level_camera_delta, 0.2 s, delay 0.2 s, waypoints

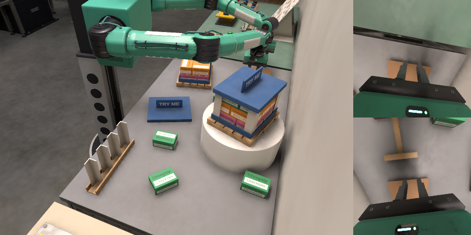R 385 716 1140, 0 100 1, -96 0 30, 26. L 476 730 1315, 0 100 0, 93 0 -37, 26. Base. Camera 778, 0 66 75, 100 0 0

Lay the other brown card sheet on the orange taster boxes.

R516518494500510499500 L500500500500500500500 B500500500
